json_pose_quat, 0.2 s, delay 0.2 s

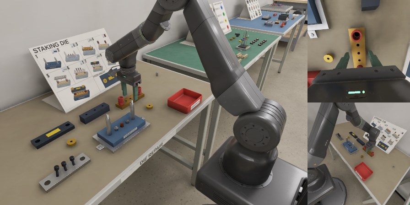R 626 3 34, -1 0 -100, 100 7 -1, 60. Base. Camera -36 546 544, 57 -61 -54, -73 -68 0
{"arm": {"position": [0.626, 0.003, 0.034], "rotation": [0.002, -0.683, -0.730, 0.003], "gripper": 0.060}, "base": [0.000, 0.000, 0.000]}

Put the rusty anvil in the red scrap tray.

{"arm": {"position": [0.607, 0.026, 0.114], "rotation": [0.001, -0.683, -0.730, 0.003], "gripper": 0.031}}
